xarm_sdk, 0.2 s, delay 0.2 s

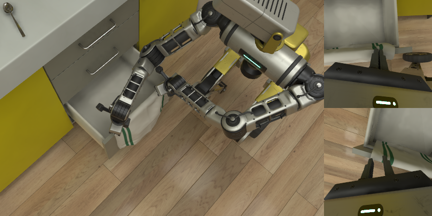R 545 -267 411, 7 -12 -99, -86 -50 0, 27. L 262 -265 397, -13 -44 -89, -96 29 -1, 2. Camera 829 137 1765, -33 -22 -92, -68 73 6
right.set_servo_cartesian([545.5, -267.2, 411.4, 180.0, -8.0, -59.9])
right.set_gripper_position(206)
left.set_servo_cartesian([262.0, -265.2, 397.3, -179.4, -26.9, -107.3])
left.set_gripper_position(13)

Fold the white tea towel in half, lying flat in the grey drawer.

right.set_servo_cartesian([540.3, -262.1, 396.1, 180.3, -8.2, -59.9])
left.set_servo_cartesian([260.7, -264.8, 394.3, -179.6, -26.8, -107.3])
left.set_gripper_position(16)
